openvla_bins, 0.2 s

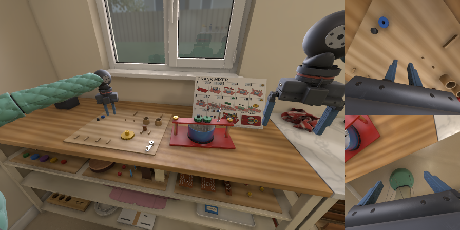R 323 27 372, 0 88 47, 93 17 -33, 110. L -373 -14 827, 1 88 47, 96 -13 23, 28. Base. Camera 462, 0 -88 -48

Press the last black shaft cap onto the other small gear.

128 128 128 128 128 128 255 94 131 140 127 135 133 64 128 128 128
